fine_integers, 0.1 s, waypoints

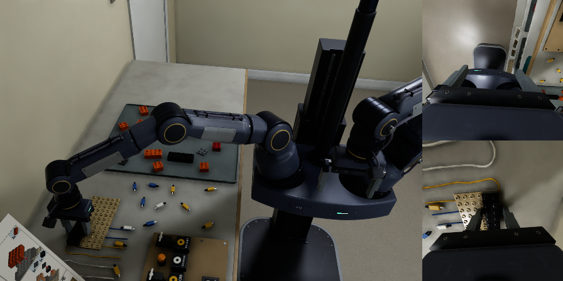R 362 -742 23, 0 0 -100, 0 -100 0, 47. L 308 -21 264, 0 0 -100, 0 -100 0, 110. Base. Camera 945 -304 906, -77 -7 -64, -12 99 4
36198,-74172,2251,-31410,-31,33,4664,30845,-2081,26440,-31400,-2,25,11000,0,0,0

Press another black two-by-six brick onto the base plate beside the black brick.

36170,-74131,2404,-31458,-176,-1,4662,30864,-2115,26389,-31410,-3,5,11000,-16,60,2
